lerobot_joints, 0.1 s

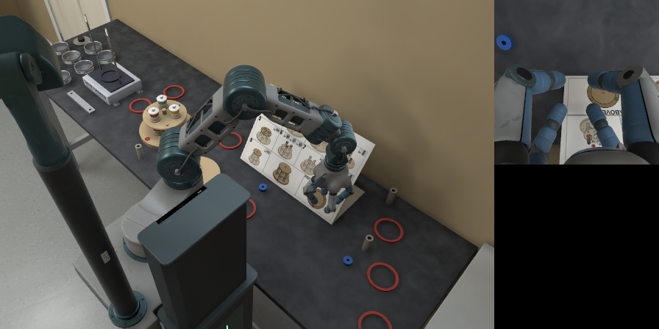R joints 73 61 33 96 0 52 -89, -183 -458 894, 0 0 -100, 70 -71 0, 46, tips 0 -33 157, 33 0 158, 0 33 158, -33 0 158. Torso joints 594. Base. Camera -548 265 1907, 47 -48 -74, -72 -70 0
{"j1.pos": 73.1, "j2.pos": 61.2, "j3.pos": 32.7, "j4.pos": 95.8, "j5.pos": -0.2, "j6.pos": 51.7, "j7.pos": -88.8, "grip.pos": 29, "thumb_x.pos": 0.0, "thumb_y.pos": -32.7, "thumb_z.pos": 157.3, "index_x.pos": 32.6, "index_y.pos": 0.0, "index_z.pos": 157.5, "middle_x.pos": 0.0, "middle_y.pos": 32.6, "middle_z.pos": 157.8, "ring_x.pos": -32.6, "ring_y.pos": 0.0, "ring_z.pos": 157.6, "t1.pos": 593.6, "forward.pos": 0.0, "left.pos": 0.0, "turn_left.pos": 0.0}

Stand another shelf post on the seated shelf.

{"j1.pos": 80.0, "j2.pos": 57.4, "j3.pos": 38.4, "j4.pos": 87.3, "j5.pos": -0.2, "j6.pos": 54.2, "j7.pos": -91.7, "grip.pos": 29, "thumb_x.pos": 0.0, "thumb_y.pos": -32.5, "thumb_z.pos": 157.3, "index_x.pos": 33.5, "index_y.pos": 0.0, "index_z.pos": 157.5, "middle_x.pos": 0.0, "middle_y.pos": 32.5, "middle_z.pos": 157.9, "ring_x.pos": -33.6, "ring_y.pos": 0.0, "ring_z.pos": 157.7, "t1.pos": 593.6, "forward.pos": -0.1, "left.pos": 0.0, "turn_left.pos": 0.0}
